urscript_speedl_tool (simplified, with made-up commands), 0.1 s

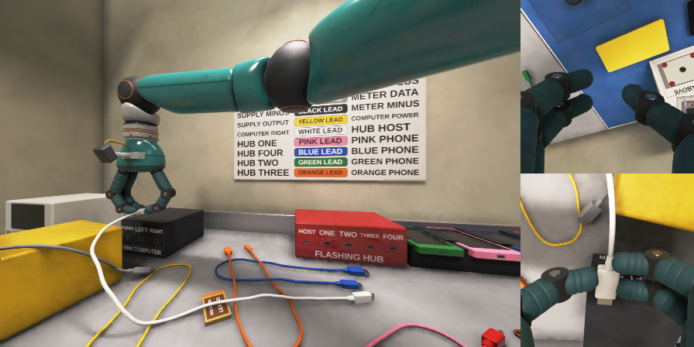R -236 83 350, 0 100 3, -100 0 10, 10, tips 0 -15 129, 12 12 130, -12 13 131. L -495 -43 -59, -16 98 13, -62 0 -78, 24, tips 0 21 146, 12 -20 147, -12 -20 147. Base. Head -25 0. Camera 191, 0 0 100, 100 0 0

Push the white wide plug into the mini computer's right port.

right: speedl(in_tool([0.000, 0.006, 0.019, 0.00, 0.00, 0.00]), a=5)
right: rq_move(255)
right: set_thumb([0.000, 0.000, 0.000])
right: set_index([0.000, 0.000, 0.000])
right: set_middle([0.000, 0.000, 0.000])
left: speedl(in_tool([0.000, 0.000, 0.000, 0.00, 0.00, 0.00]), a=5)
left: rq_move(207)
left: set_thumb([0.000, 0.000, 0.000])
left: set_index([0.000, 0.000, 0.000])
left: set_middle([0.000, 0.000, 0.000])
set_base([0.000, 0.000, 0.00])
set_head([0.00, 0.00])
